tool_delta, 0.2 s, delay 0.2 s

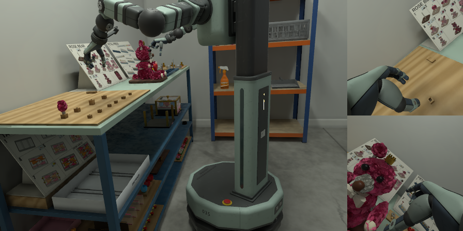R -137 62 1773, -49 87 -11, -86 -46 21, 60, tips 12 -10 103, 13 89 104, 6 36 62, -8 34 55. L -342 82 1143, 8 97 24, 97 -2 -23, 46, tips 12 -10 104, 20 -69 105, 5 -69 105, -8 -34 55. Base. Camera 1026, -2 28 96, 100 7 0

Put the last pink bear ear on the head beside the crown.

R500500500500500500501t500500500i500500500m500500500r500500499 L408500489501499499501t500500500i500500500m500499500r500500499 B500500500
